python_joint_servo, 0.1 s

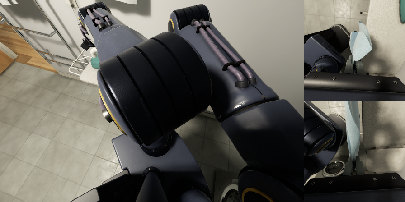R joints -78 48 -4 66 -7 89 -59, 206 237 1195, 8 -8 -99, 71 71 0, 7. L joints 82 -35 -11 119 -2 79 43, 41 403 1165, 7 -8 -99, 71 71 -1, 6. Torso joints 588. Camera -1 57 1584, 20 39 -90, 89 -46 0
right.servo_j([-1.367, 0.834, -0.073, 1.148, -0.128, 1.553, -1.036])
right.gripper.move(0.007)
left.servo_j([1.427, -0.606, -0.191, 2.082, -0.031, 1.387, 0.746])
left.gripper.move(0.006)
torso.move(0.588)

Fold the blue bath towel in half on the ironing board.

right.servo_j([-1.350, 0.877, -0.071, 1.184, -0.142, 1.457, -1.039])
right.gripper.move(0.006)
left.servo_j([1.414, -0.556, -0.193, 2.155, -0.024, 1.256, 0.755])
left.gripper.move(0.003)
